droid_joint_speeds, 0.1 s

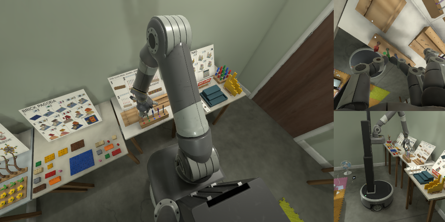R joints 0 39 17 120 -45 24 91, 525 106 946, 10 -2 -100, 67 -74 8, 1, tips 0 -14 176, 30 98 176, 0 10 178, -30 98 175. Torso joints 903. Base. Head -20 58. Camera 5 133 1758, 50 -18 -85, -34 -94 0

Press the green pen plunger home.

[0.00, 0.00, 0.00, 0.00, 0.00, 0.00, 0.00, 0.94, 0.000, -0.015, -0.008, 0.000, 0.000, 0.000, 0.000, 0.015, -0.009, 0.000, 0.000, 0.000, 0.000, 0.000, 0.000, 0.00, 0.00, 0.00]
